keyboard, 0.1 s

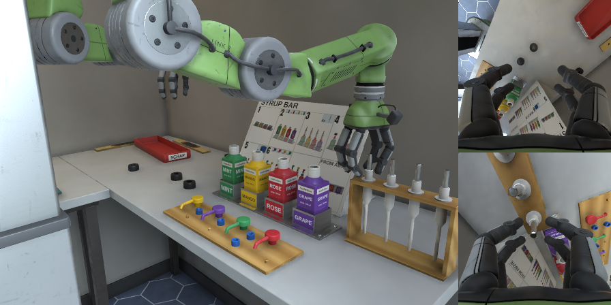R 287 252 761, -1 100 -1, -94 -1 -35, 34, tips 18 -25 146, 18 25 147, -18 25 146, -18 -25 146. L -181 124 1198, 0 100 0, 25 0 97, 74, tips 18 45 146, 18 -45 146, -18 -45 146, -18 44 147. Base. Camera 1220, -1 27 96, 100 3 0

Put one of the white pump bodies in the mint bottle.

-
